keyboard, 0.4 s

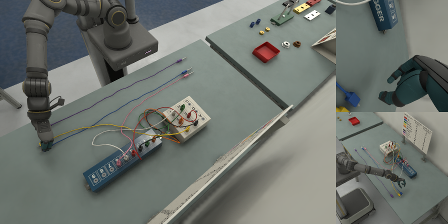R -391 664 204, -44 85 -29, 54 -1 -84, 11, tips 13 22 105, 13 56 105, 5 37 62. Base. Camera 747, 8 87 48, 100 -10 0

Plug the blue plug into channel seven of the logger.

> a11 f26 w10 k4 q5 j7 x1
